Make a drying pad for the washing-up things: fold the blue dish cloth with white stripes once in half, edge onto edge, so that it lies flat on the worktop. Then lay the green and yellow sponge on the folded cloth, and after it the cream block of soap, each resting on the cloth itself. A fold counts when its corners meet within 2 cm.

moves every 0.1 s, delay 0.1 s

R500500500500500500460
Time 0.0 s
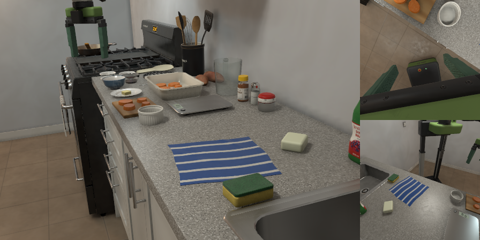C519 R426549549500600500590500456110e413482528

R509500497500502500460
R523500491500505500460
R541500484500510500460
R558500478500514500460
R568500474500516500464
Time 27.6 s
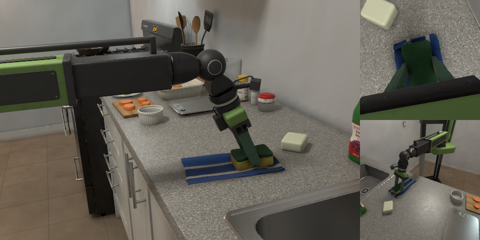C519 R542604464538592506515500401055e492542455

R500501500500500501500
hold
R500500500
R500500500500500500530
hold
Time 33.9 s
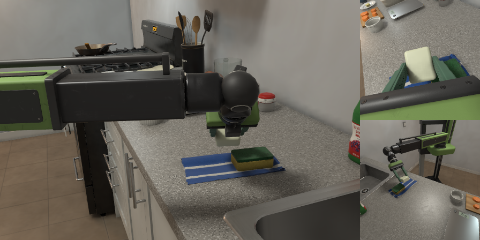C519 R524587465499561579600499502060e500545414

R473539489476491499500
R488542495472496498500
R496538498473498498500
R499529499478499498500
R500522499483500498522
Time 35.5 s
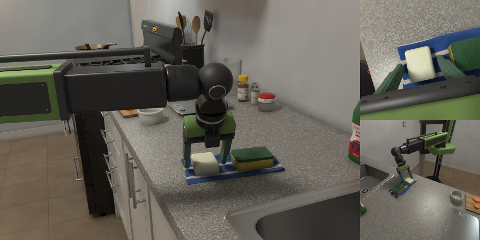C519 R512603460493589545599500515082e492543429

R500462500e501470495
R500464500e500470496
R500464500e500470498
R500466500e500470500
R500470500e500470502
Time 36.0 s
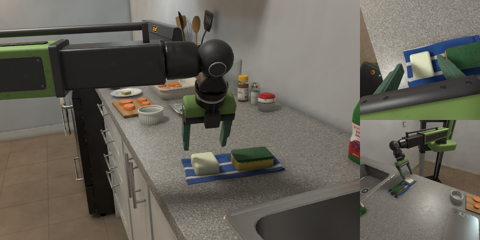C519 R512591460493588546599500515082e492531428

R500478500e500476504
hold
hold
hold
hold
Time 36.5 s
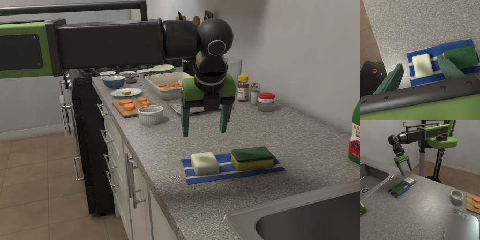C519 R512583460493589545599500515082e492523429

hold
hold
hold
hold
hold
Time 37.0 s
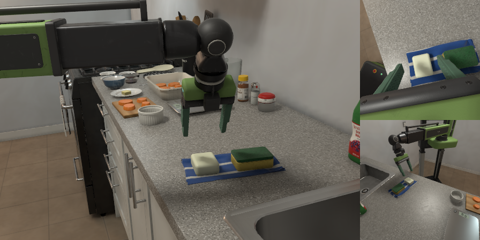C519 R512583460493589545599500515082e492523429

hold
hold
hold
hold
hold
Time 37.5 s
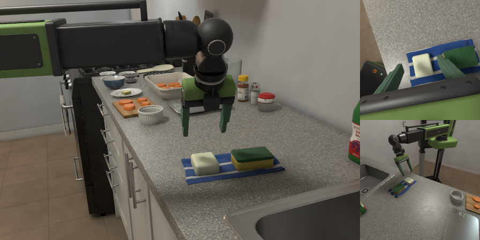C519 R512583460493589545599500515082e492523429

done
